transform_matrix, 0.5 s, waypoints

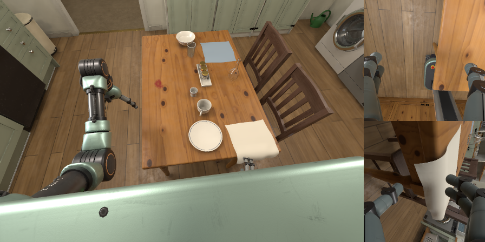R 243 -355 744, 82 -27 -50, 48 -13 87, 68, tips 0 -43 146, 12 42 146, -12 42 146. L 544 238 950, 0 0 -100, 0 -100 0, 126, tips 0 75 145, 12 -74 147, -12 -74 147. Camera 115 -8 1555, 47 -6 -88, -12 -99 0
right matrix: 0.297 0.484 0.823 0.243 0.954 -0.126 -0.271 -0.355 -0.027 0.866 -0.499 0.744; gripper: 0.068; thumb: 0.000 -0.043 0.146; index: 0.012 0.042 0.146; middle: -0.012 0.042 0.146
left matrix: 1.000 0.000 -0.002 0.544 0.000 -1.000 0.001 0.238 -0.002 -0.001 -1.000 0.950; gripper: 0.126; thumb: 0.000 0.075 0.145; index: 0.012 -0.074 0.147; middle: -0.012 -0.074 0.147

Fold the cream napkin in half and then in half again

right matrix: 0.282 0.460 0.842 0.288 0.959 -0.146 -0.242 -0.361 0.011 0.876 -0.482 0.742; gripper: 0.058; thumb: 0.000 -0.038 0.146; index: 0.012 0.037 0.146; middle: -0.012 0.037 0.146
left matrix: 1.000 0.000 -0.001 0.544 0.000 -1.000 0.001 0.238 -0.001 -0.001 -1.000 0.950
